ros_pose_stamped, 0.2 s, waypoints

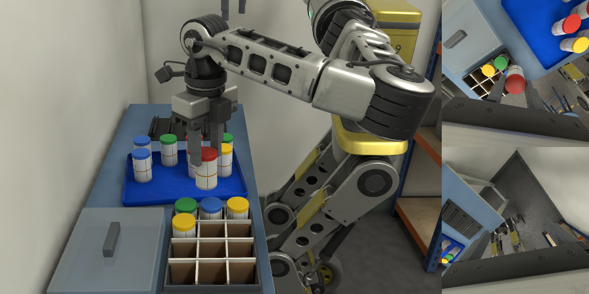R 331 -304 268, 0 0 -100, -34 -94 0, 110. L 300 424 165, 0 0 -100, -59 -81 0, 39. Base. Camera 191 1054 533, 11 -87 -48, -99 -13 1
right_pose: {position: {x: 0.3310, y: -0.3042, z: 0.2676}, orientation: {x: 0.985, y: -0.174, z: -0.001, w: 0.001}}
right_gripper: {position: 0.1100}
left_pose: {position: {x: 0.3001, y: 0.4236, z: 0.1646}, orientation: {x: 0.951, y: -0.311, z: 0.001, w: 0.000}}
left_gripper: {position: 0.0394}
base: {forward: 0.0000, left: 0.0000, turn_left: 0.000}

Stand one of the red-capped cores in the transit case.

right_pose: {position: {x: 0.3309, y: -0.3041, z: 0.2672}, orientation: {x: 0.985, y: -0.174, z: -0.001, w: 0.001}}
left_pose: {position: {x: 0.2887, y: 0.4633, z: 0.1646}, orientation: {x: 0.951, y: -0.310, z: 0.000, w: -0.002}}
left_gripper: {position: 0.0344}
base: {forward: -0.0002, left: 0.0000, turn_left: 0.000}
